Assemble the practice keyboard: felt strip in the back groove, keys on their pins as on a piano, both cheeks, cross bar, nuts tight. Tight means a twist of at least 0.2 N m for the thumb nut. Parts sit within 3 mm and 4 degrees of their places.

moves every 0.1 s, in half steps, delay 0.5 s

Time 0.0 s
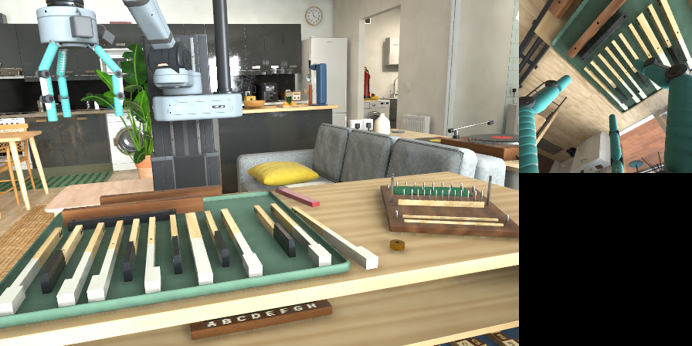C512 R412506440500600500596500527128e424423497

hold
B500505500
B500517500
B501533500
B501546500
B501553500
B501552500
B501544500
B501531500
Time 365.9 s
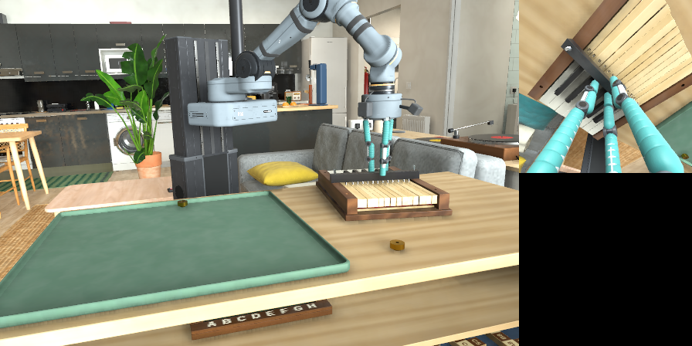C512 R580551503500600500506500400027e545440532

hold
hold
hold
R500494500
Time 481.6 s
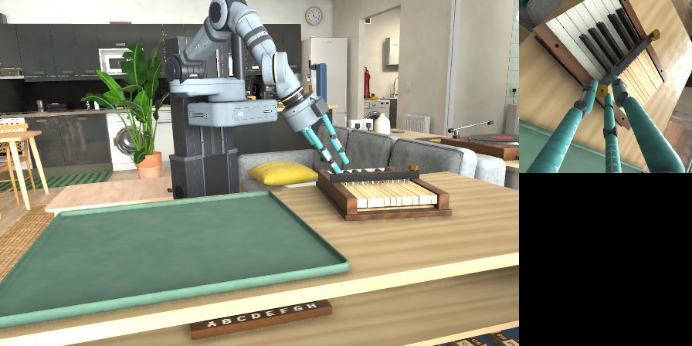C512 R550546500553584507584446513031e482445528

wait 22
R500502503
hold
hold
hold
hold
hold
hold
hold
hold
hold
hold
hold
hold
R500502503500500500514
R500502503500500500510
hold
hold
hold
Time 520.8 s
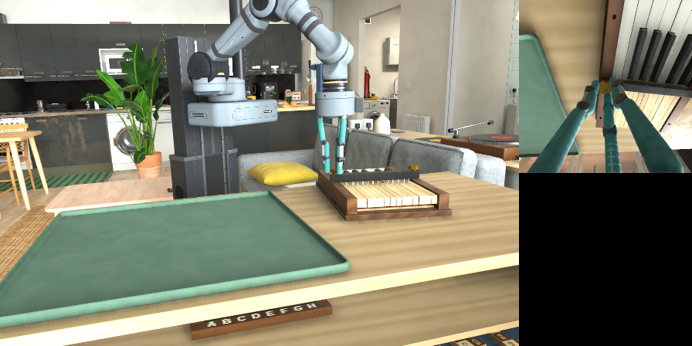C512 R549549499500600500574500567025e510439527

R500494500500556500500
R500494500499530499500
hold
hold
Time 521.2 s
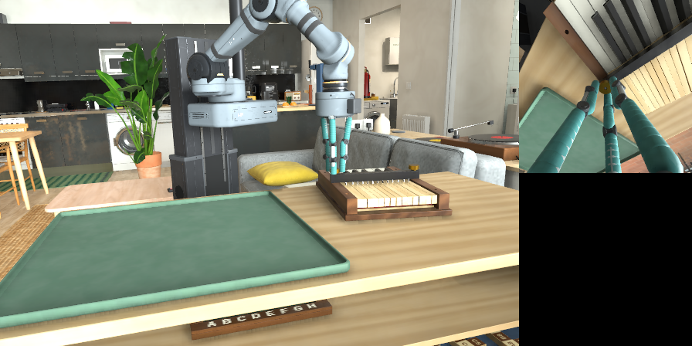C512 R549549499500600500600500499025e510440527

R500494500501524501500
R500494500500552500500
R500496500500572500500e496504502
R500496500500586500500
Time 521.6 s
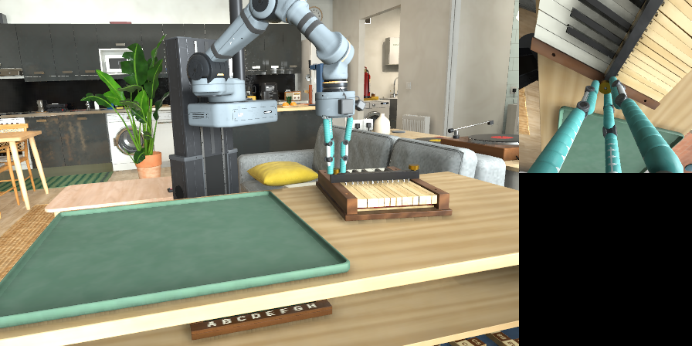C512 R549548499500600500596500473025e510440527

R499496501500594500500
R499496501500596500500
R499496501500596500500
R500496503500594500500e496506502
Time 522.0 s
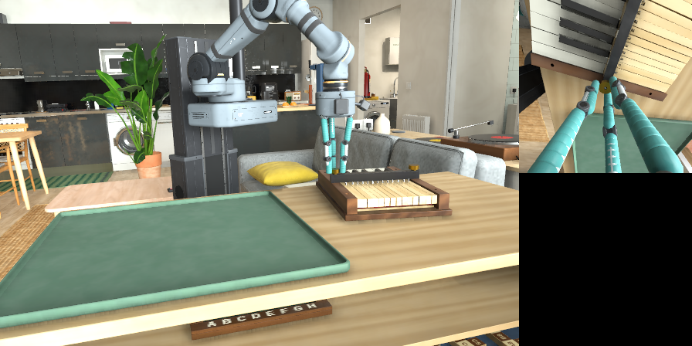C512 R549548499500600500582500442025e510440527

R500496500499594501500
R500496500500592500500
R500496500500574500500
R500496500500554500500
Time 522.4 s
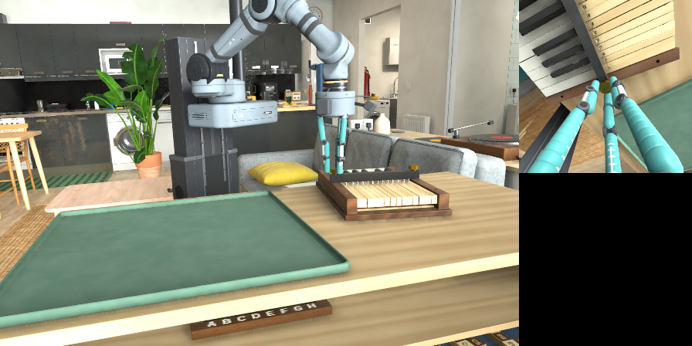C512 R549548499500600500532500405025e510440527

R500496500500528500500
R500496500500510500500
hold
hold
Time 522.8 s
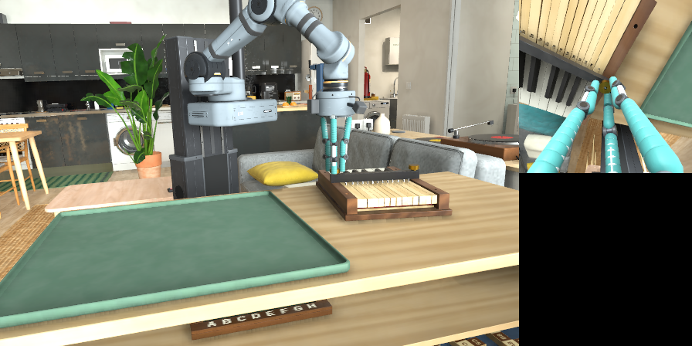C512 R549548499500600500464500407025e509441527

R500496500500498500507
R500498500
hold
hold
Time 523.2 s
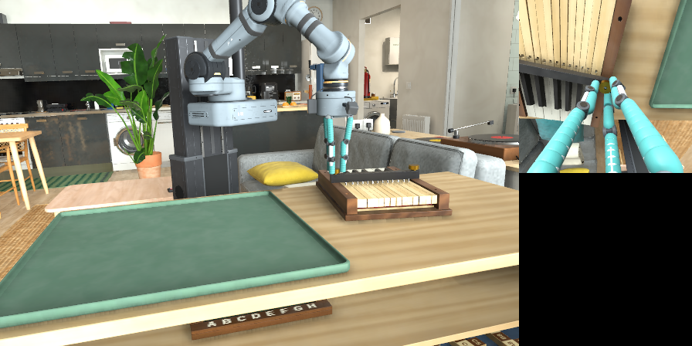C512 R549548499500600500447500415025e509441527

R500502500500496500500
R499500501500474500500
R499500501500446500500
R499500501500420500500
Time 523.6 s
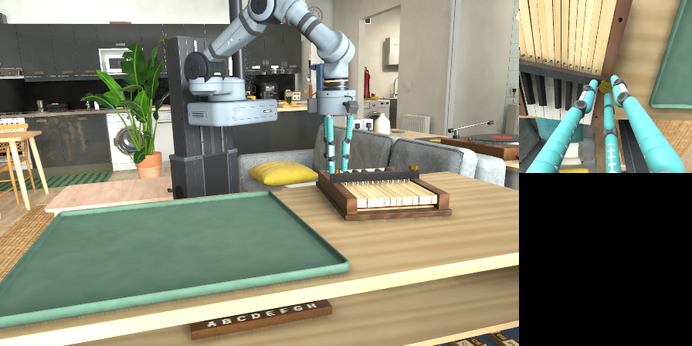C512 R549548499500600500448500415032e509441527

R499502501500404500500
R500502500500396500500e499502501
R500500500500394500500
R500498500500394500500
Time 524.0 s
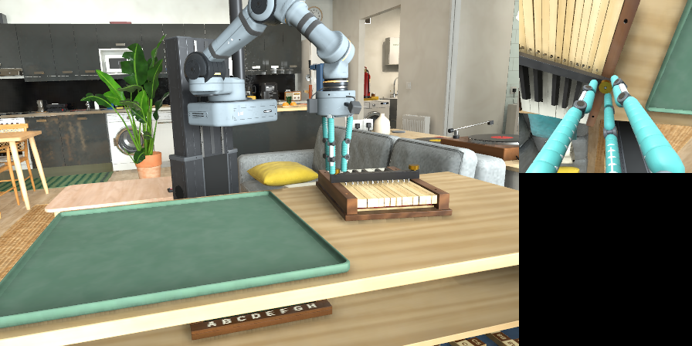C512 R549548499500600500460500408032e509441527

R501498499500396500500
R501500499500396500500
R501500501500394500500
R500500500500394500500
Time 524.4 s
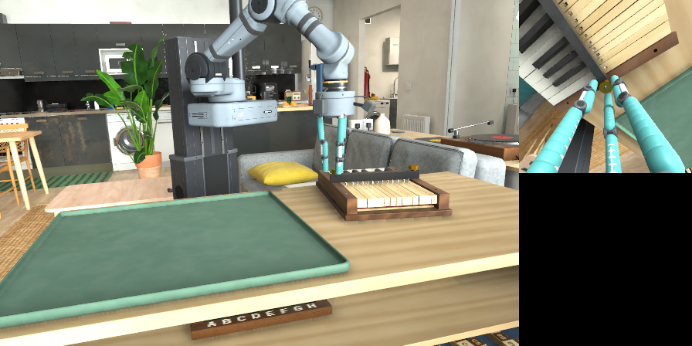C512 R549548500500600500541500409032e509441528

R500500500500394500500
R501500501500394500500e497504500
R501500501500394500500
R500500500500394500500
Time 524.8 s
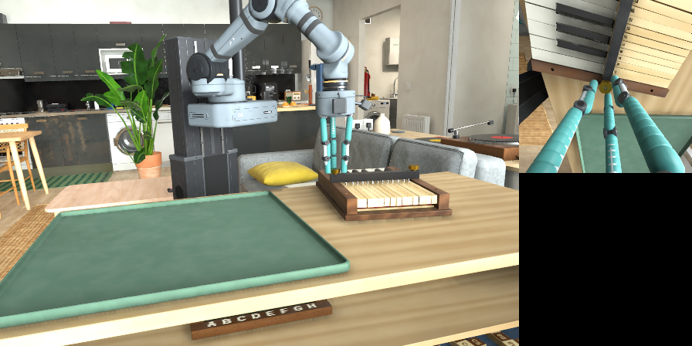C512 R549548500500600500594500466032e510439527

R500500500500394500500
R500500500500394500500
R499500499500394500500
R499502499500396500500
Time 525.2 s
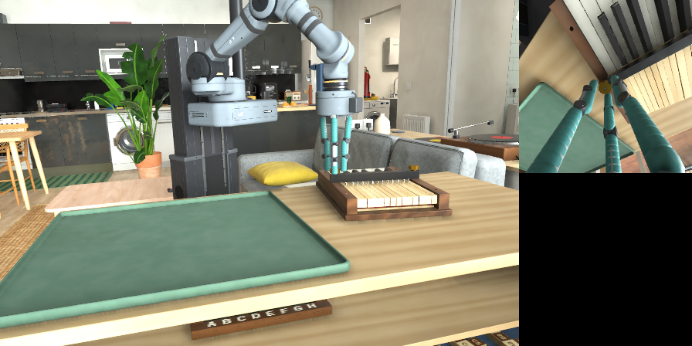C512 R549548500501600500589500545032e510440527

R499502499499396501500e501504501
R499500499499394501500
R500498500500394500500
R500498500500394500500
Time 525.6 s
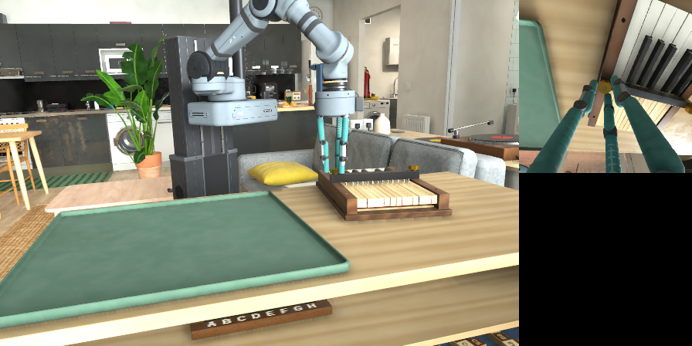C512 R549548500501600500529500596032e510439527

R500500500500394500500
R500500500500394500500
R500500500500394500500
R500500500499394501500
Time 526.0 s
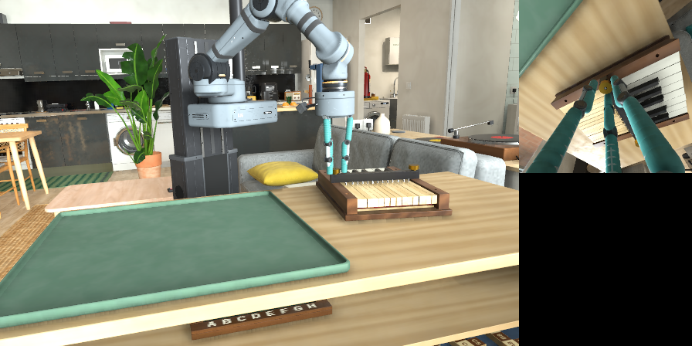C512 R549548499501600500461500592032e510439527

R501500501499398501500e500504503
R501500501500418500500
R497500500500440500500
R499502499500468500500
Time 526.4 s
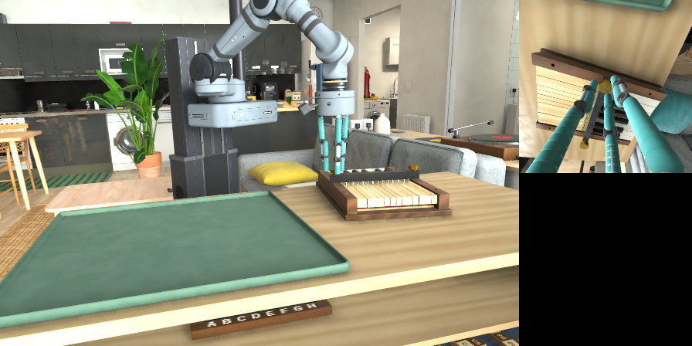C512 R549548500501600501406500535032e511438527

hold
hold
hold
R500500500500500500500
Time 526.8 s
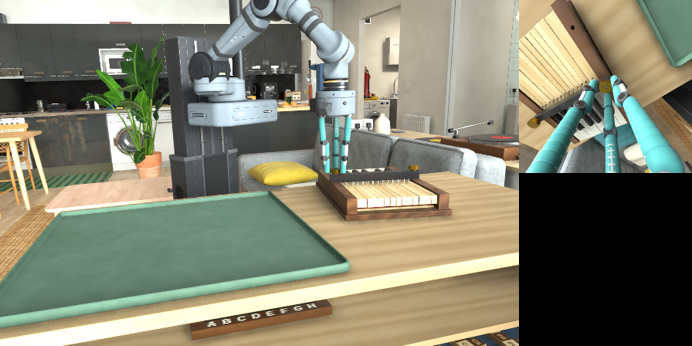C512 R549548500500600500407500464032e511438527

R500500500
R500500500500500500491
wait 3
R500498500500512500500
R500498500500534500496
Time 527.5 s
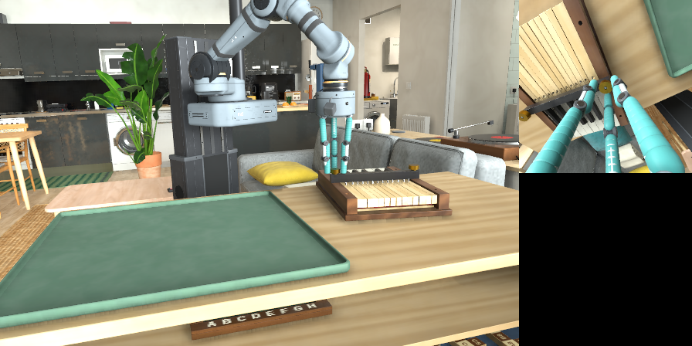C512 R549548500500600500409500459032e511439527

R501498501500560500500
R501498501500578500500
R501498501500588500500
R499500501500592500500
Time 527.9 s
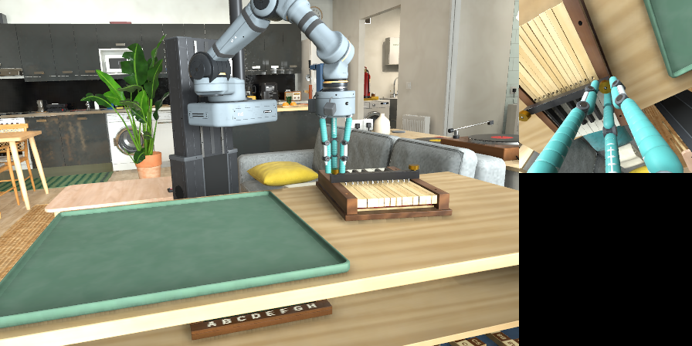C512 R549548499500600500408500460026e511439527

R499500501500592500500e493506502
R500500500500592500500
R501500501501582499500
R501500501501564499500
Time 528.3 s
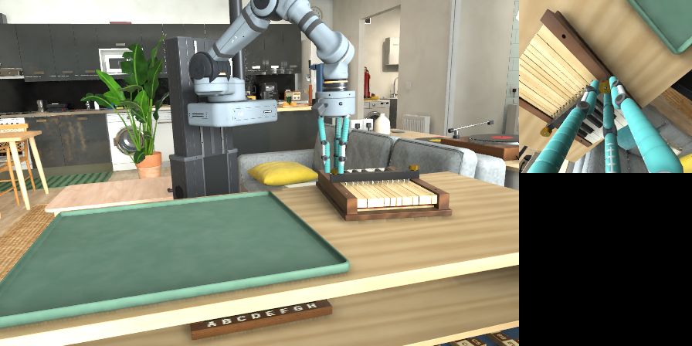C512 R549548500500600500400500508025e511438527

R500500500500540500500
hold
hold
hold
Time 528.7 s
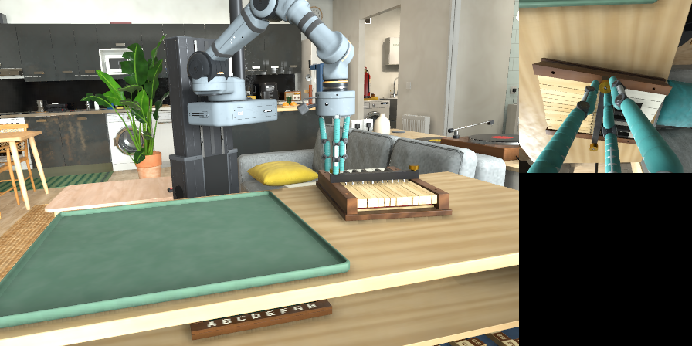C512 R549548500500600500428500569025e511439527

hold
hold
hold
hold
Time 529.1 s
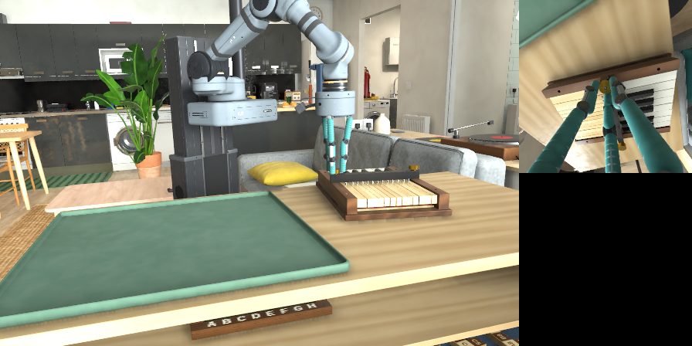C512 R549548500500600500447500585025e510439527

R500500500500524500500
R500500500500550500500
R499502501500570500500
R499502501500584500500
R500502500501590499500
R500502500501592499500
R500502500500592500500e494506503
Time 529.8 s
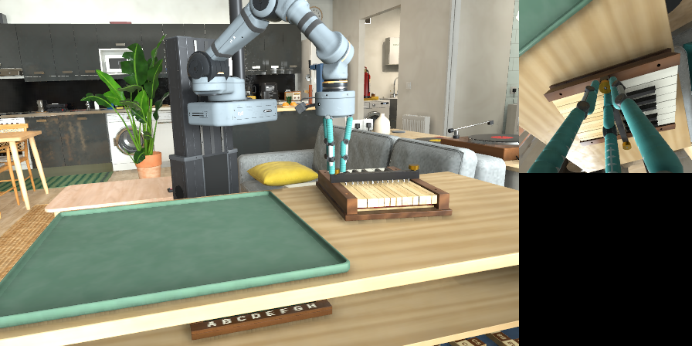C512 R549548500500600500458500591025e510439527

R500502500500588500500
R500502500500572500500
R500502500501554499500
R500502500501530499500
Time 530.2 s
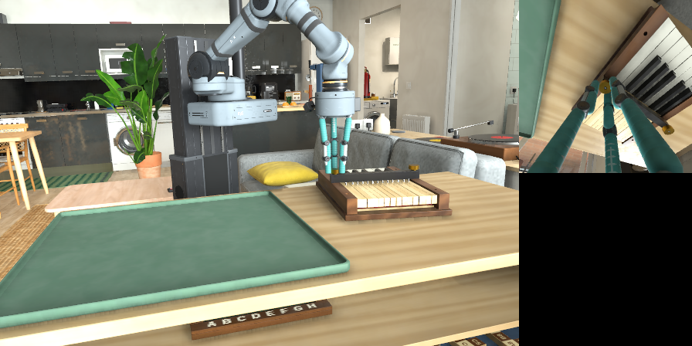C512 R549548499501600500520500598025e510439527

R500502500500510500500
hold
hold
R500500500500524500500
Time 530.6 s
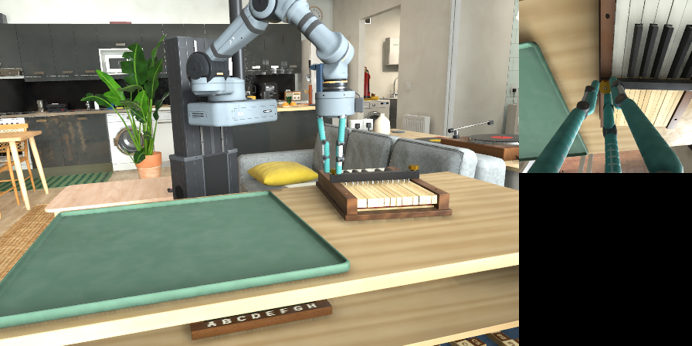C512 R549548499500600500574500567025e510440527

R500500500500548500500
R500500500500570500500
R500500500500586500500
R500500500500592500500
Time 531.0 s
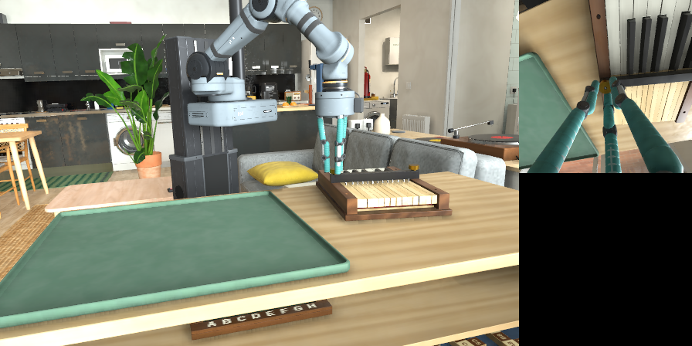C512 R549548499500600500577500564025e510440527

R500500500500594500500
R500500500500596500500e496506502
R500500500500596500500
R500500500500580500500
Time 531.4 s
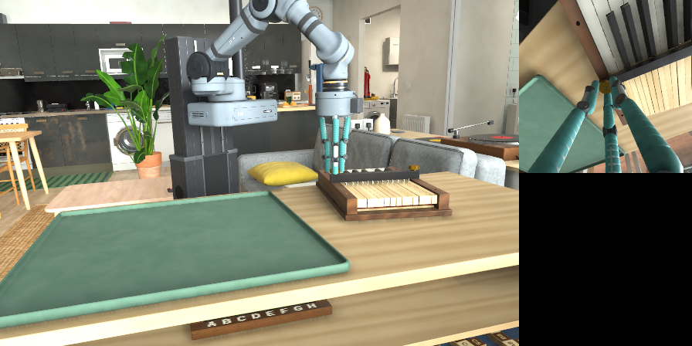C512 R549548499500600500598500521025e510440527

R500500500500554500500
R500500500500528500500
hold
hold
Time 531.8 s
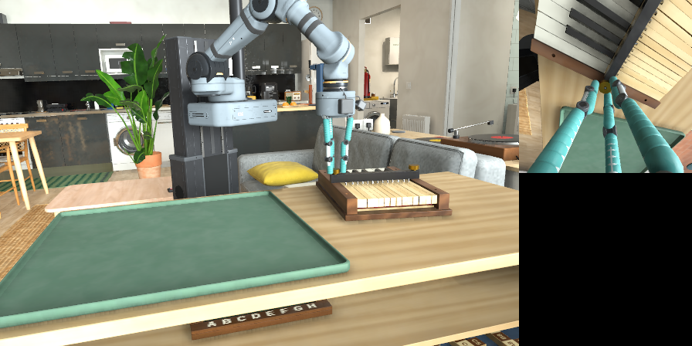C512 R549548499500600500589500454026e510440527

R500500500499502499490
hold
hold
hold
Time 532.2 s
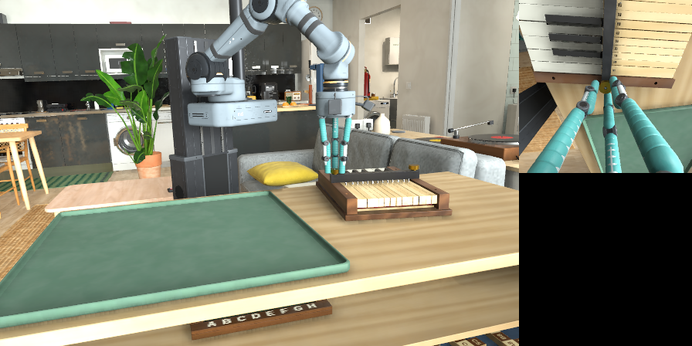C512 R549548499500600500575500434026e510440527

hold
hold
R500500500500508500500
R501500501500516500500
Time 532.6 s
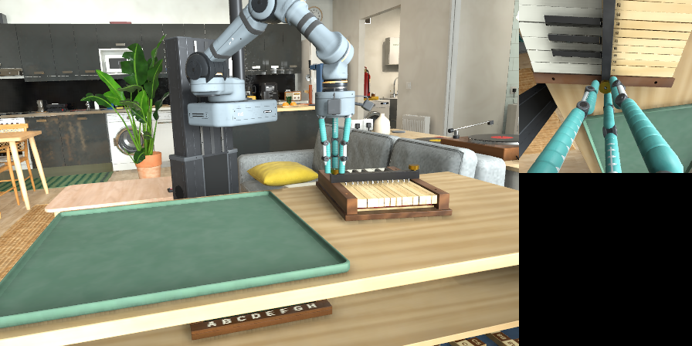C512 R549548499500600500574500433025e510440527

R501500501500522500500
R501500501500522500500
hold
R501498501500506500500
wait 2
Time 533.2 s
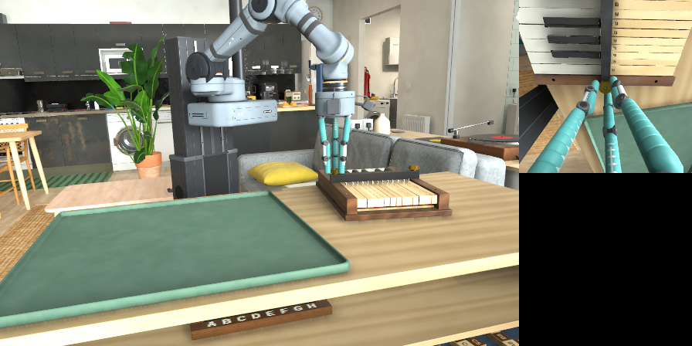C512 R549548500500600499570500429026e510440527

hold
R501498501500508500500
R501498501500514500500
R501498501500518500500
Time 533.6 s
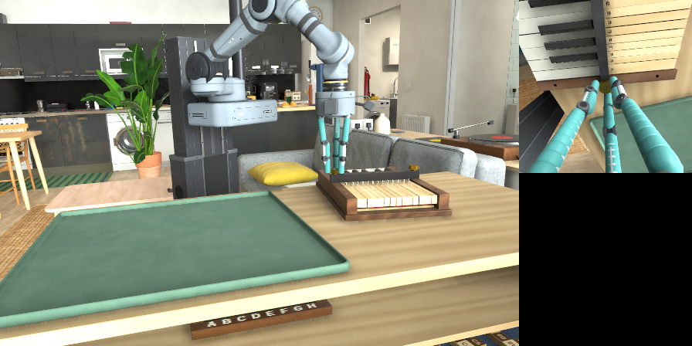C512 R549548499500600499564500423025e510440527

R501498501500518500500
R501500501501512499500
hold
R501500501500502500500
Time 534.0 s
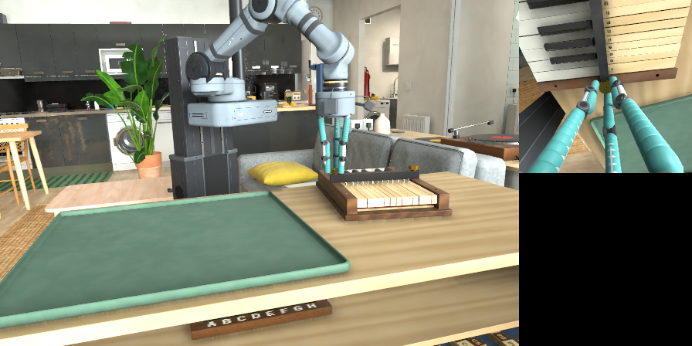C512 R549548500500600499562500422025e510440527

hold
hold
R501498501500508500500
R501498501500516500500
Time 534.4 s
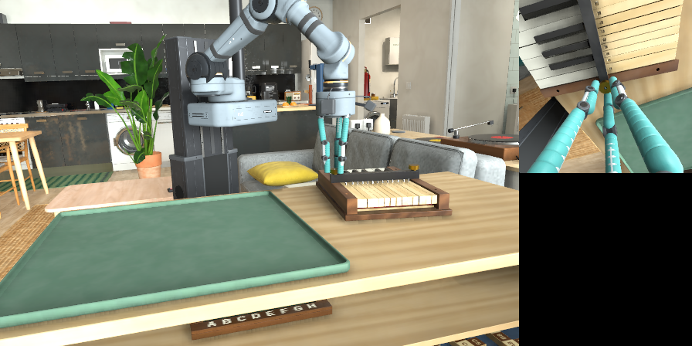C512 R549548499500600499554500416025e510440527

R500498500500520500500
R500500500500518500500
R500500500500512500500
hold
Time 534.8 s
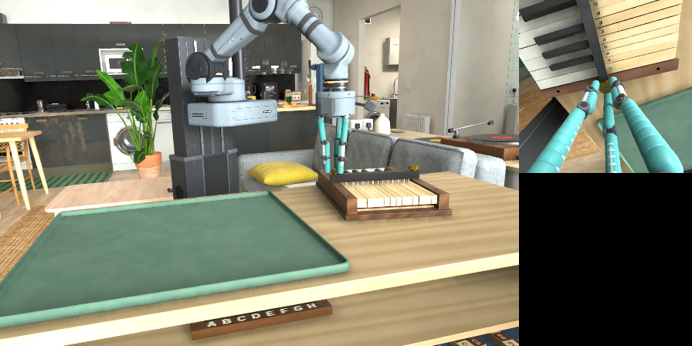C512 R549548499500600499551500414025e510440527

hold
hold
hold
R499500501500510500500
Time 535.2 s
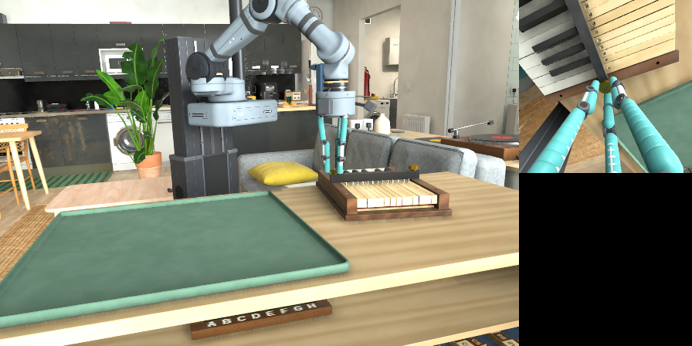C512 R549548499499600499542500409025e510440527

R499500501500518500500
R500500503500524500500
R500500503500522500500
R500500503501516499500
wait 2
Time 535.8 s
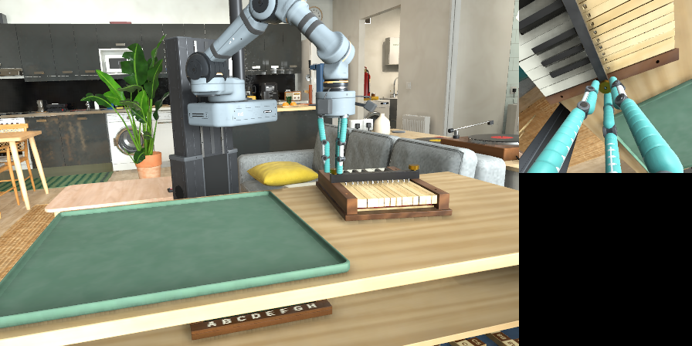C512 R549548499499600499539500408025e510440527

hold
hold
R500500503501502501522
hold
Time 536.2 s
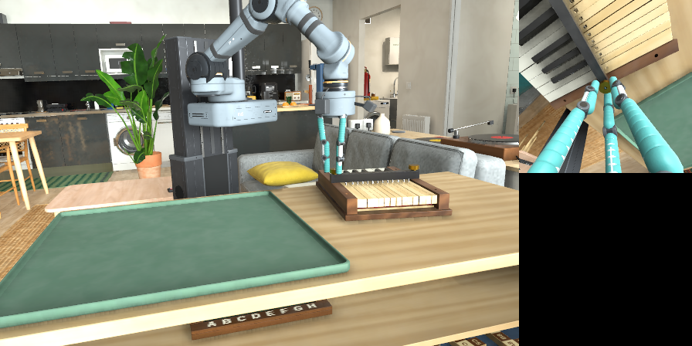C512 R549548499500600500529500404025e510440527

hold
hold
hold
hold
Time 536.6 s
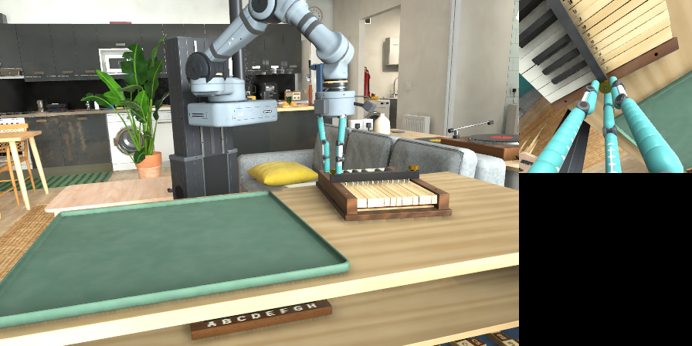C512 R549548499500600500528500404025e510440527

R500494497
R500482497
R499474507
R492474526
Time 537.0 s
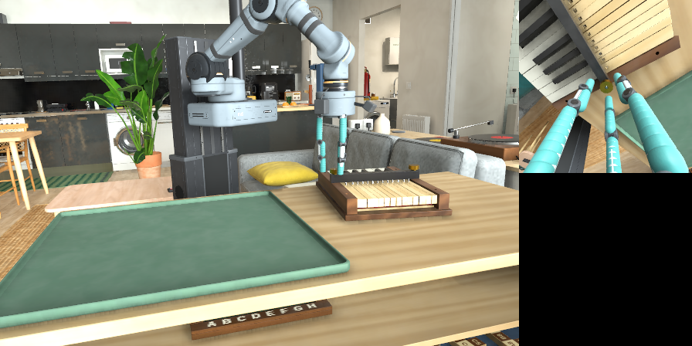C512 R549548500499600500527500404048e510440527

R491482527e484486520
R495492514
R499498501500500500500
hold
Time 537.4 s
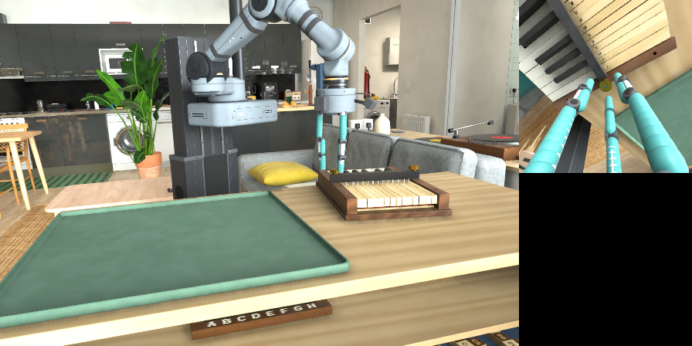C512 R549546500500600500527500404047e510439527

hold
R494500524500502500500
R489500547500504500500
R484500556500508500500
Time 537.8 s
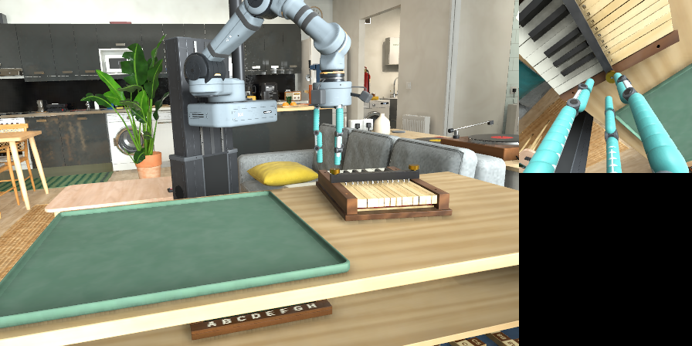C512 R548542504500600500527500404047e507436531

R482502554500512500500
R484506553501512501500
R486508553501512501500
R485508554500514500500
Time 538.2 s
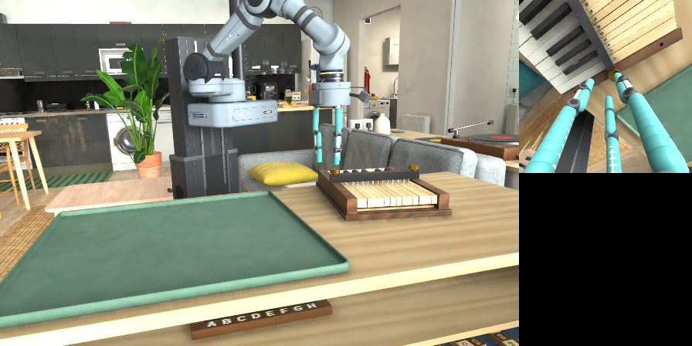C512 R547543509500600500526500403047e506435534

R486506556500514500500
R485506554501512501500
R485510554503512500500
R486516550503510500500
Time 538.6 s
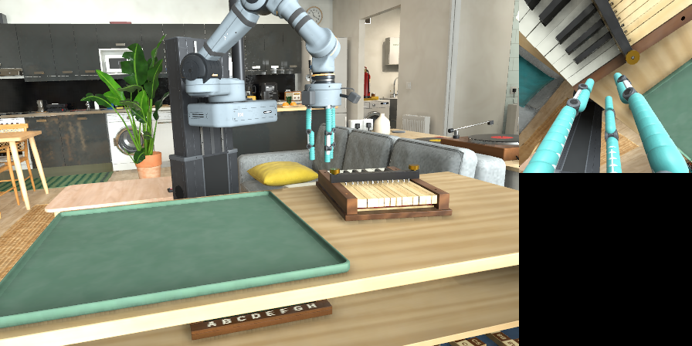C512 R544544521499600499517500401047e504432541

R487522543500506500500
R489534536
R491544530
R495550517e517532505
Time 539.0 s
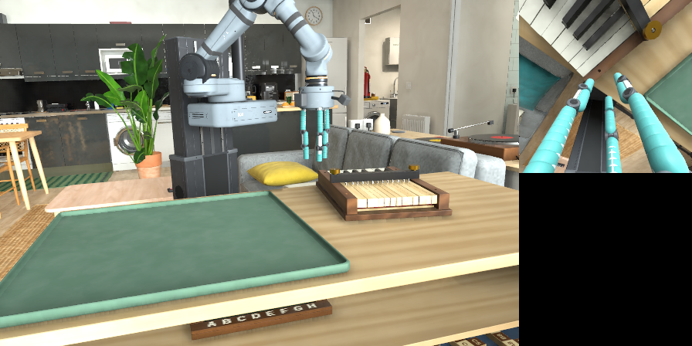C512 R541545531500600499508499400047e502430546

R499552504
R501550499
R503546500
R501534501
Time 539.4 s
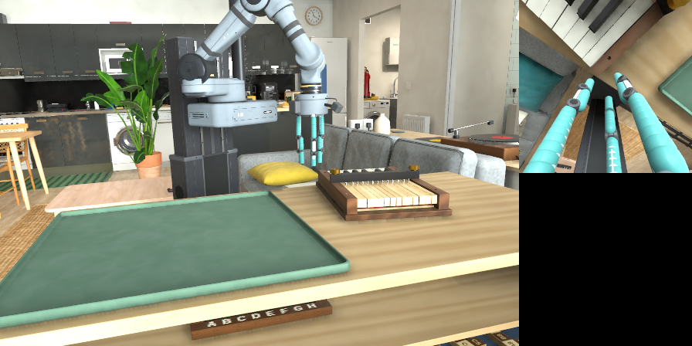C512 R538553541500600499504499400047e504432551

R499520501
R500508500
hold
R500500500
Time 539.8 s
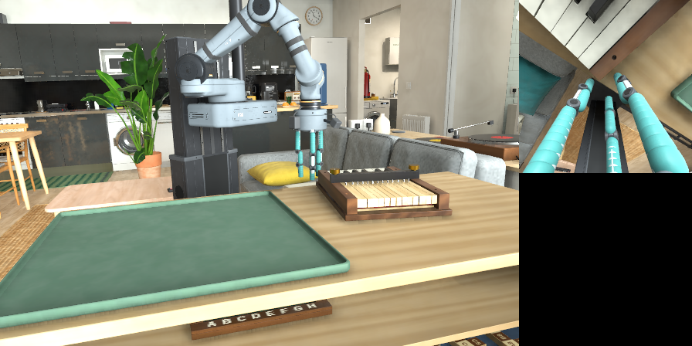C512 R538563542499600500504500400047e507438551

hold
hold
hold
R503500497
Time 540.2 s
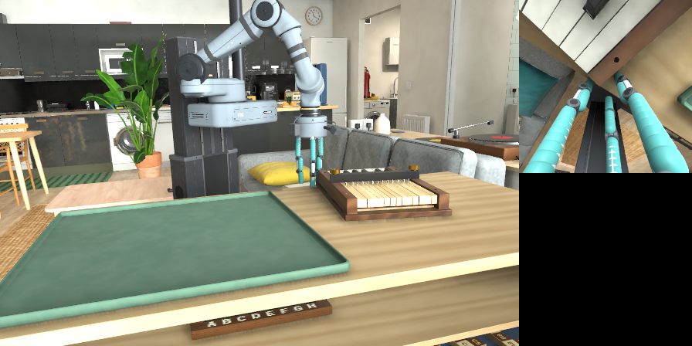C512 R538567542500600500504500400047e510442550

R507502496
R510502493
R511500491
R514500491
R512502492
R517502494501502499500
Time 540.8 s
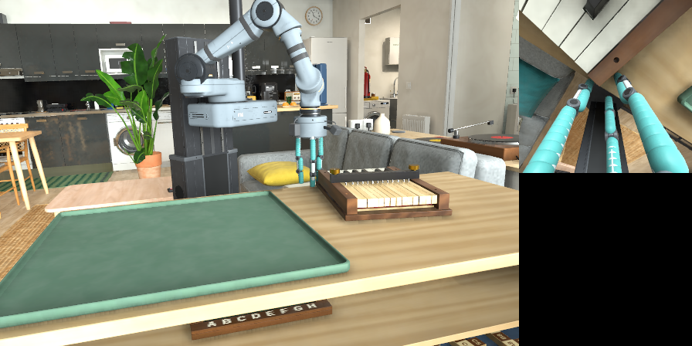C512 R538566542500600500504500400047e510442550

R525502491
R529502489500502497500
R535500486
R532500486497502497500
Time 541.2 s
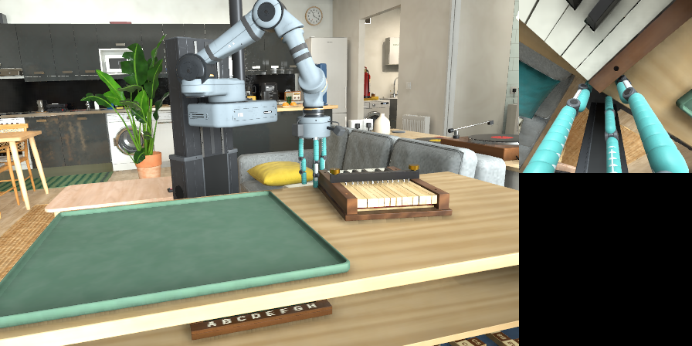C512 R541567540499600500504500400048e511443549

R529500486
R531498485497502494500
R532498483
R530498482
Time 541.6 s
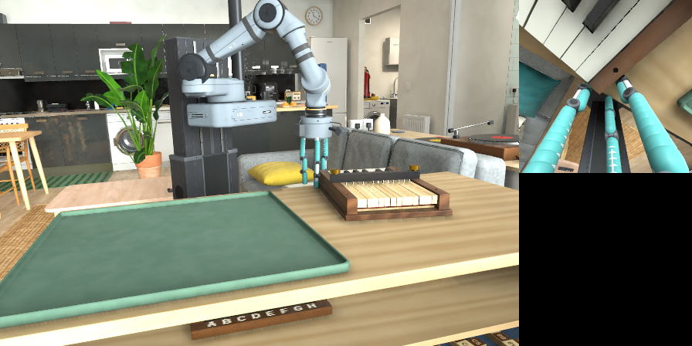C512 R542567540498600501502501400048e513444547

R521498484
R519498485
R518498487497500494500
hold
